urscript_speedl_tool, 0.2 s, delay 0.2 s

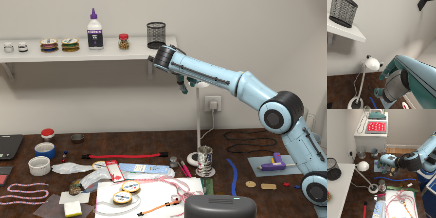R 90 728 1663, 10 95 31, 63 -30 71, 15, tips 18 32 148, 18 78 149, 8 52 89, -12 48 79, -25 47 71. Camera 1130, -1 44 90, 100 1 0

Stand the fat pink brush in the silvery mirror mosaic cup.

speedl(in_tool([-0.013, -0.071, 0.213, 0.24, -0.20, 0.51]), a=5)
rq_move(221)
set_thumb([0.000, 0.000, 0.000])
set_index([0.000, 0.000, 0.000])
set_middle([0.000, 0.000, 0.000])
set_ring([0.000, 0.000, 0.000])
set_little([0.000, 0.000, 0.000])
